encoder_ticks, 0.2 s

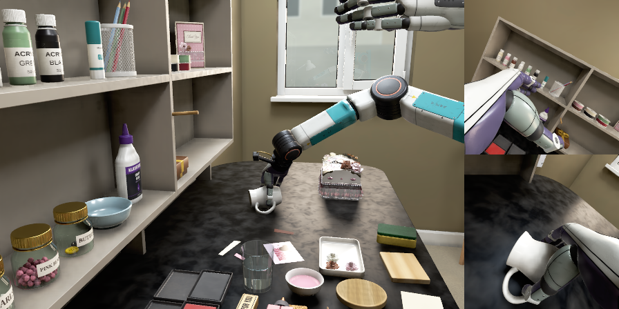R joints -54 141 33 73 -97 58 -68, 695 -430 37, 14 9 -98, 30 -95 -5, 82, tips 15 -1 122, 21 96 121, 4 96 123, -12 97 120, -28 96 101. L joints 118 46 -43 131 53 -98 129, 462 108 546, 70 -67 -25, -72 -65 -26, 93, tips 15 10 122, 21 -103 119, 4 -105 123, -13 -106 119, -28 -101 98. Torso joints 229. Camera 533 782 482, 21 -95 -24, -98 -22 -2
1432,3652,2428,2874,948,2704,1279,82,15,-1,122,21,96,121,4,96,123,-12,97,120,-28,96,101,3394,2574,1563,3539,2655,933,3512,93,15,10,122,21,-103,119,4,-105,123,-13,-106,119,-28,-101,98,229

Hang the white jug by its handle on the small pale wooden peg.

1433,3652,2428,2874,948,2704,1279,65,15,10,122,21,91,122,4,85,123,-12,87,120,-28,89,104,3394,2574,1563,3539,2655,933,3512,93,15,10,122,21,-103,119,4,-105,123,-13,-106,119,-28,-101,98,229
